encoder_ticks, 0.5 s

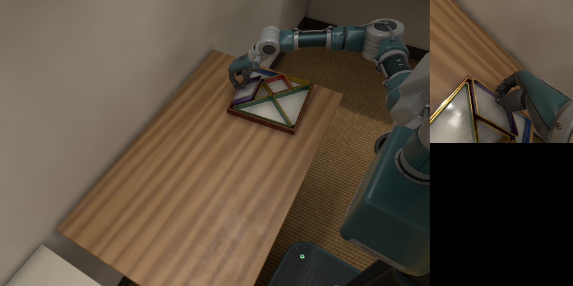R joints 80 64 -90 87 80 -49 14, 603 -325 60, -10 0 -100, 97 21 -9, 0, tips 16 41 124, 24 53 126, 7 52 125, -10 43 56, -22 42 51. Torso joints 648. Camera 167 436 908, 35 -47 -81, -83 -56 -3
2957,2781,1024,3040,2954,1486,2210,0,16,41,124,24,53,126,7,52,125,-10,43,56,-22,42,51,648

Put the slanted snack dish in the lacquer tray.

2947,2778,1022,3035,2951,1494,2212,0,21,70,109,21,40,120,5,37,116,-10,42,56,-22,42,51,648
